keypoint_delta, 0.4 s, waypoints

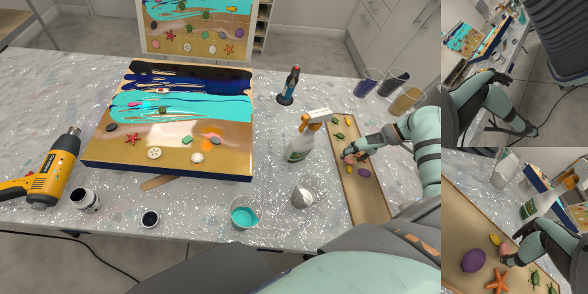R 453 574 359, 0 100 0, -100 0 9, 26, tips 12 13 105, 12 66 105, 5 36 62. L -563 509 -91, 6 100 -5, -66 0 -75, 81, tips 13 16 100, 18 -95 101, 3 -95 102. Base. Head -25 50. Camera 610, 4 83 56, 100 -5 0

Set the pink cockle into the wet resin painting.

R501502502496500499505500499t500501500i500499500m500500500 L500500500t500500500i500500500 B500500500 E501500
